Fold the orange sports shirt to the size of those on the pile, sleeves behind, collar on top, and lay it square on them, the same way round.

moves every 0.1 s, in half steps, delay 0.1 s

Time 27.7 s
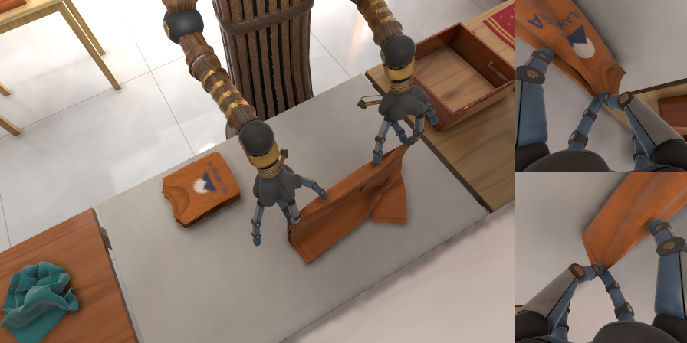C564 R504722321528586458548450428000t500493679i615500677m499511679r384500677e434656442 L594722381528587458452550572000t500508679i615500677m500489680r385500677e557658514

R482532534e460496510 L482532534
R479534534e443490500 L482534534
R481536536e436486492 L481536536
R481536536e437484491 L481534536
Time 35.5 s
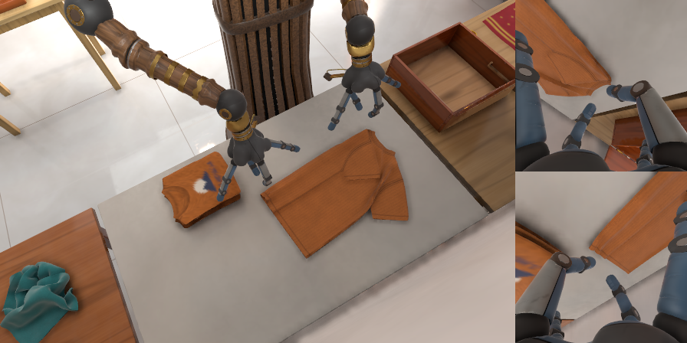C564 R482736359521593469552462423036t500472679i646500657m500528679r354500658e383630427 L572736420521593469448537577036t500528679i644500659m500472679r354500658e549651544

hold
Rt500502500m500498500 Lt500497500m500503500
R503498500t500503499i499500501m500496498r501500501 L501498498t500497499i501500499m500505498r501500500
R505498496t500510495i494500505m500486493r505500505 L505498494t500491496i498500501m500514494r503500503
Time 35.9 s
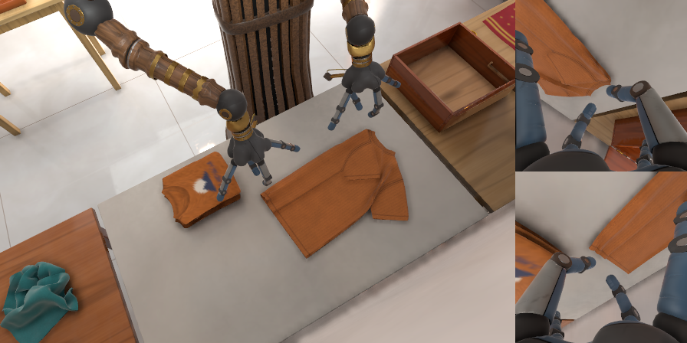C564 R482736359521593469552463423034t500473679i646500657m500527679r354500658e383630427 L572736420521593469448537577033t500526679i644500659m500473679r354500658e549651544

R508496493502500501500t500501500i500500499m500499500r499500500 L508496486502500501500t500498499i501500499m500504498r500500499
R511494488503500502500t500506497i497500502m500491496r503500503 L508494479t500495498i499500500m500508497r504500503
R515492484503500502500t500510495i493500505m500486492r504500503 L509492472503498502500t500503502i505500495m500497502r500500499
R517490480503500502500t500498501i502500498m500502501r499500498 L511492466505498504500t500503502i505500496m500494503r497500497
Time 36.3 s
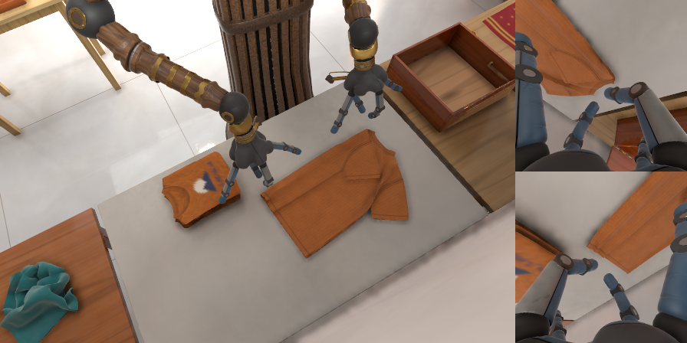C564 R483735357520593471552464422019t500479676i643500660m500519675r356500660e384630424 L573735416520593470448536577019t500521676i640500663m500482675r360500663e549652540

R519488474503500502500t500501500i499500501m500498500r499500499 L514492461505500504500i503500497r496500497
R520488473505500504500t500492504i506500496m500510506r495500496 L516490455505500504500i503500497
R523488470506500505500t500495503m500509505 L518486449504498505500i505500496r495500496
R525486466506500505500i503500497 L518486446505498506500i509500492r495500496
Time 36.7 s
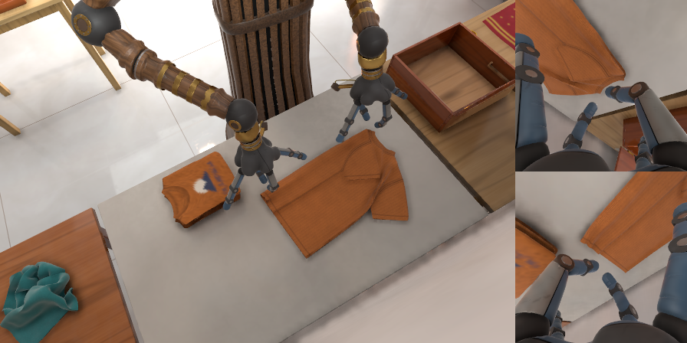C564 R487733351518595474553468421019t500479676i644500659m500518675r355500658e389631418 L576733406518595474446532578029t500524679i639500664m500476678r359500662e552655529

R527486463505500504500 L519486442506498505500i509500492r496500496
R529484461505500504500i501500499 L519486437506498505500i505500496
R529484461506500505500i503500497 L521484436508500506500
R529484461505500506500i503500497 L522484434508500506500
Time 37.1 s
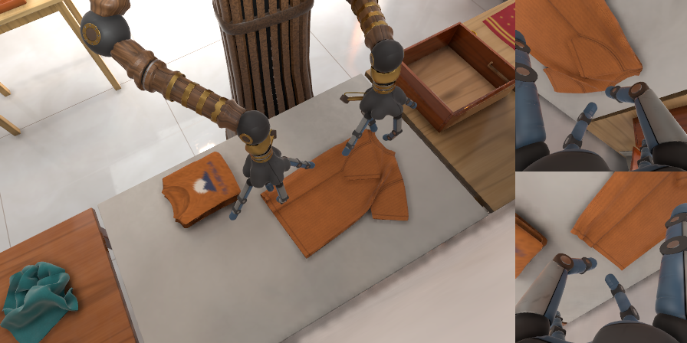C564 R493730342515597479554474420030t500475679i642500661m500525679r354500658e397630409 L580731392515597479444526579029t500525679i646500657m500476679r355500658e556658513

R530484460505500506500i504500496 L523484432506498505500
R532482457506500505500 L521484431505498506500
R532482457506500505500i505500496 L521482431507498508500
R529484457506500505500 L521482431508498506500i499500500
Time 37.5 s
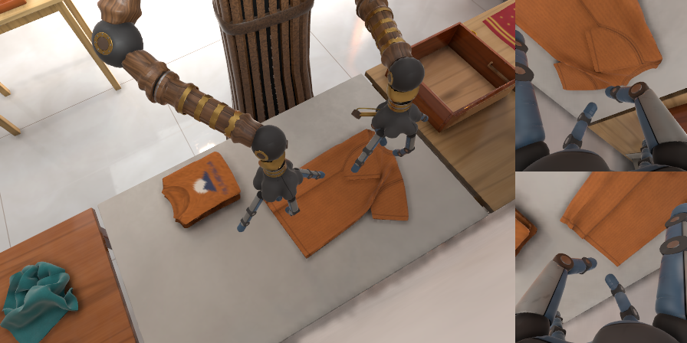C564 R500727332511598485555481419030t500475679i642500661m500525679r354500658e407629399 L584728376511598484442519579029t500525679i647500657m500476679r354500657e562658494

R529484457506500505500i504500496e553476445 L522482434506498505500
R530482460506500505500i501500499e555472446 L521484436506498505500
R529482461506500505500e556474452 L521484436506498505500i501500500
R527484463506500505500 L519484437505500506500i500500501
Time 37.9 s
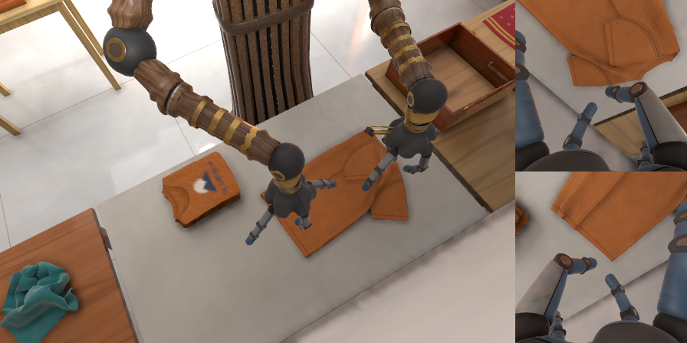C564 R506724322507599490555488418030t500475679i646500658m500525679r354500658e418624387 L589724361508599491440512579029t500525679i645500657m500476679r354500657e568653474

R526484465505500504500 L519484442505500506500i500500501
R525484466505500504500 L519484444506498505500
R524486471505500504500 L515486449505498504500
R521488471505500504500 L515486454502500504500
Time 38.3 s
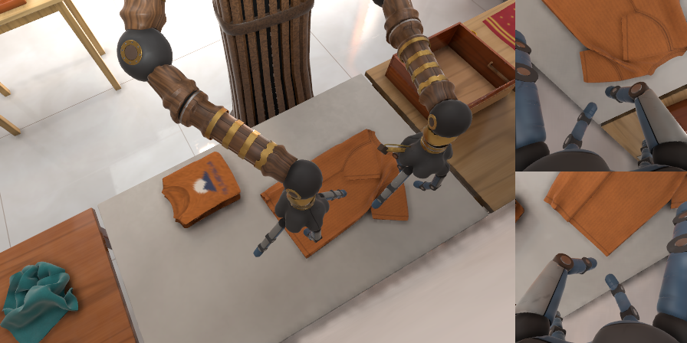C564 R512721314503600496556495417030t500475679i646500658m500525679r354500658e429619379 L593722348504600496439505579029t500525679i645500658m500476679r354500657e573646456

R519488474503500502500 L513488460502500504500i501500499
R518488479502500504500 L512488464503498502500
R513490482 L510490473503498502500
R511492488502500501500 L508492479
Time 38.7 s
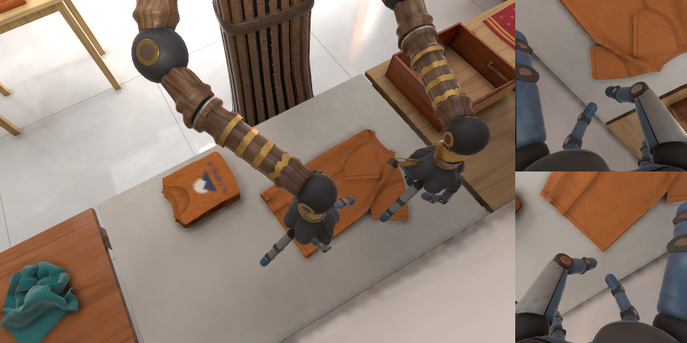C564 R516719308501600499556499417030t500475679i646500658m500525679r354500658e439615374 L595720338501600499438501579029t500525679i645500659m500476679r354500657e576638443

R506494495 L505494486
R502494497 L503494492499500502500
R503496500500500500500 L501496498
L502498501500500500500
